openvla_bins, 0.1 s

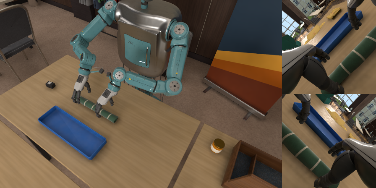R -333 14 1045, -5 69 72, -46 62 -64, 83, tips 16 -2 124, 21 96 125, 4 97 125. L -196 84 988, -6 69 72, 63 -53 56, 85, tips 15 4 124, 21 -96 125, 4 -97 125. Base. Camera 1691, 4 -67 -74

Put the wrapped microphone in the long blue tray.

128 131 133 128 128 128 188 129 125 128 128 130 128 128 130 128 128 132 133 128 127 127 188 128 131 128 128 126 128 128 130 128 128 128 128
